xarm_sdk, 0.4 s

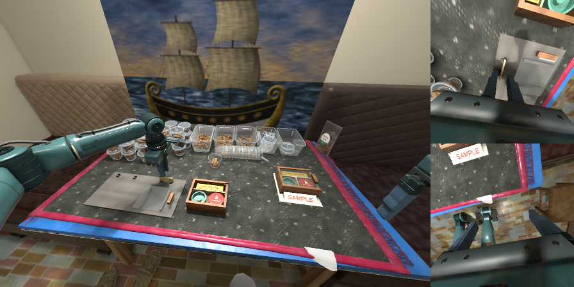R 327 -336 236, 0 0 -100, 0 -100 0, 110. L 524 282 71, 0 0 -100, -100 0 0, 20. Base. Camera 117 13 497, 82 13 -55, 15 -99 0
right.set_servo_cartesian([327.0, -336.3, 235.8, 180.0, 0.0, 0.0])
right.set_gripper_position(850)
left.set_servo_cartesian([523.8, 282.3, 71.5, -180.0, 0.1, -90.2])
left.set_gripper_position(158)
base.move(0.0, 0.0, 0.0)

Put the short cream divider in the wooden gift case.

left.set_servo_cartesian([522.6, 281.2, 48.9, -179.9, 0.1, -89.8])
base.move(-0.1, 0.0, 0.0)
